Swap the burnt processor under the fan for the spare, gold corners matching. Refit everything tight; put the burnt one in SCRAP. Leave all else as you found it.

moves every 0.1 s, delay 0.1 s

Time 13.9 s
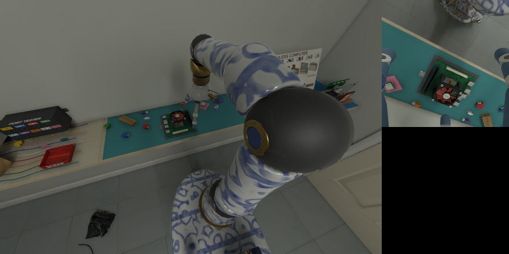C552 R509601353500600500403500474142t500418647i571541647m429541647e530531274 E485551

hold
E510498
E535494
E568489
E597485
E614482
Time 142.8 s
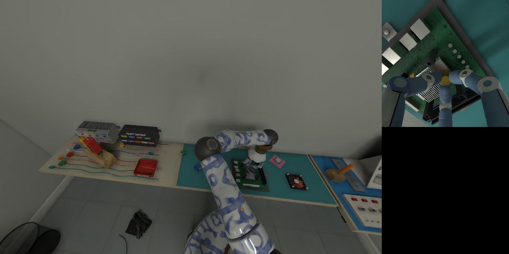C545 R590675347500600501593500536012t500485645i513507646m489507644e516597318 E525545

R500501501500444500500e504492499
R499501501500444500500
R499501501500443500500m508499497e504490498
R499501500500443500500
R499501500500443500500e504489498
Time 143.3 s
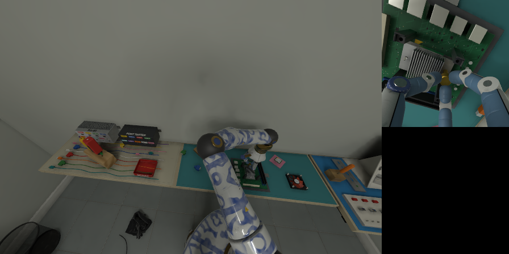C545 R590675348500600500502500600012t500485645i513507646m489507644e518589316 E525545

R499501500500443500500e504490498
R499501500500443500500e504489497
R499501500500456500500
R499501500500479500500
hold
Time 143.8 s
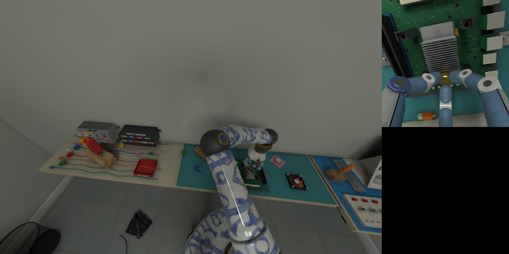C545 R590675348500600500429500570012t500485645i513507646m489507644e520585316 E525545

hold
Rt500506497i490493494m506499498
Rt500502499i497497498m502500499
R500500499500504501500t500499500i501500500m499500500
R500498499500524501500t500499500i501501500m499501500e497507502
R500497500500546500500t500499500
R500496500499555500500e493512502
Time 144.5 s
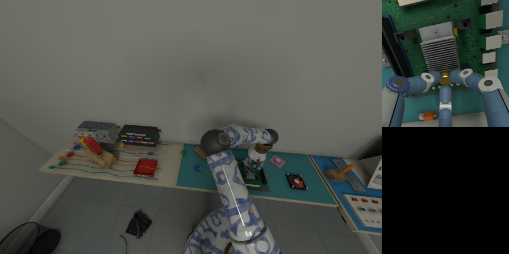C545 R590675348500600500439499579015t500484645i515507646m488508645e520585316 E525545

R500496499499557500500e495512503
R501498500500557500500t500499500i501501500m498501500e495512503
R500499500500556500500t500498501i502501501m497501501
R500500499500557501500m496502502e496511502
R500500499500557500500i502501501
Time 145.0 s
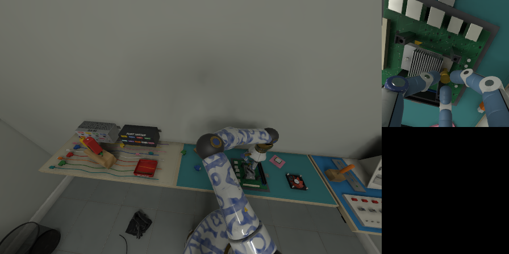C545 R590673348500600500548500588018t500482646i515508646m486508645e517593317 E525545

R500500500500557500500e497511502
R500500500500556500500t500499500
R501500499500556500500e498511502
R500500499500557500500
R500500500500557501500e498510502
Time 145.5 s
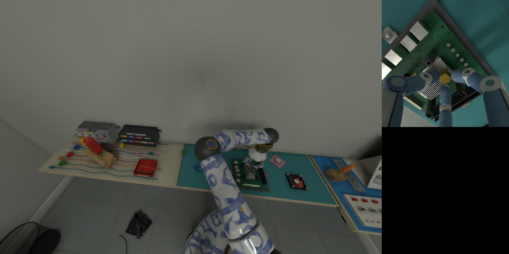C545 R590673347500600500600500499021t500481646i516509647m484509647e515598318 E525545

R500500500500556501500
R500500500499556500500e498508501
R500500500499557500500e497511501
R499500500500557500500
R499500500500556500500e498505500
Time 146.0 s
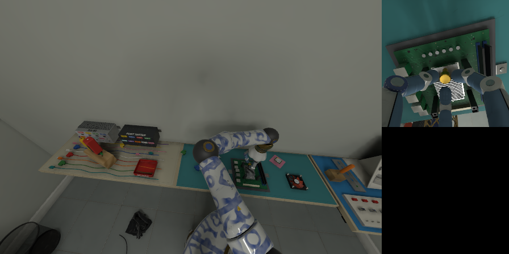C545 R590674347500600500547500412022t500481646i516509647m484509647e514602319 E525545

R500499500500556500500e499508501
R500500500500557500500
R500500500499557500500e500506501
R500500500499556500500
R500501501500556500500e500507501
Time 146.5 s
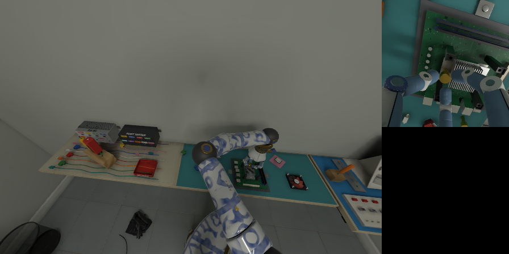C545 R590673347500600500445500416022t500481646i516509647m484509647e514606319 E525545

R500503500500553500500
R500504500500533500500e500508501
R500505500500512500500e501505501
Re500501500
hold
